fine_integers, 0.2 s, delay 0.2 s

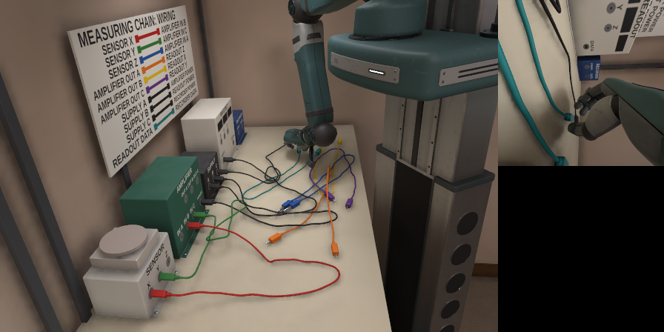R 33 -454 27, -46 -58 -67, 57 -77 27, 26, tips 14 27 124, 24 69 125, 6 66 125. Base. Camera 581 651 567, -28 -85 -44, -93 35 -9
3341,-45367,2707,24210,6486,-8909,2586,1415,2675,12433,2368,6937,12546,598,6586,12500,0,0,0

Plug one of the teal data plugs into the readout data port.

3340,-45377,3200,24203,6502,-8892,2949,1449,2540,12430,2399,6923,12521,599,6883,12533,1,0,1
